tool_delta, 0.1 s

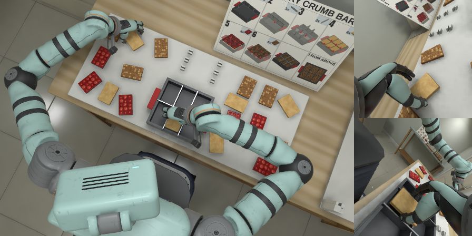R -5 1032 185, 0 100 0, -91 0 41, 45, tips 13 11 104, 18 68 105, 3 69 105. L -165 1066 501, 0 100 0, -82 0 -57, 57, tips 12 -5 104, 18 -74 105, 4 -74 105. Base. Camera 1112, 0 98 18, 100 0 0

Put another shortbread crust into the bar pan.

R499499507500500500485t500514498i500491499m500494499 L500500515500500501501t500499500i500500500m500500500 B500500500
